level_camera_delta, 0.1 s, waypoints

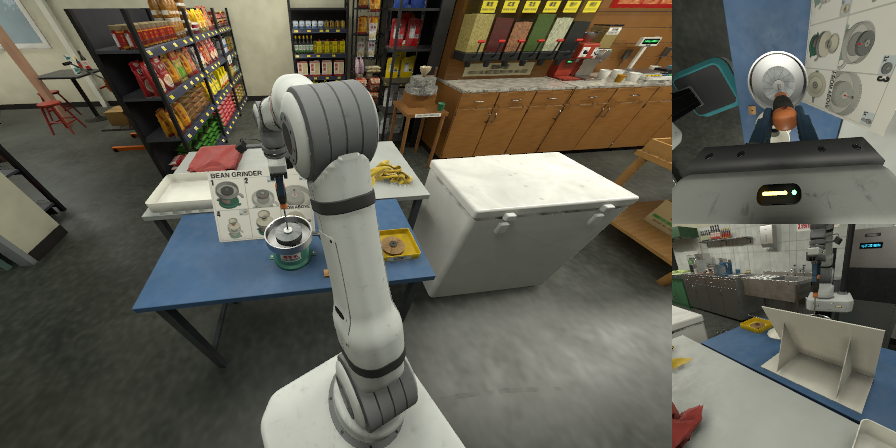R -176 419 615, -6 99 8, -24 -9 97, 32. Camera 1558, 0 68 73, 100 0 0

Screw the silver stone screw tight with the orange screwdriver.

R500493501500493500492
